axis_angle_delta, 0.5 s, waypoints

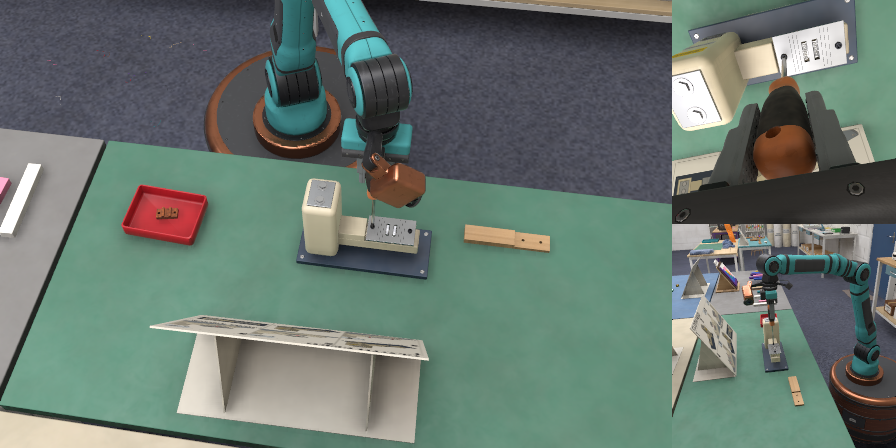R 722 289 242, 0 0 -100, 1 100 0, 33. Camera 1518 351 1295, -54 -9 -83, -14 99 -2

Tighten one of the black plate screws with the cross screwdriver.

position: 0.2 0.1 -0.1; rotation: 0.00 -0.01 -1.00 67.8; gripper: 0.1
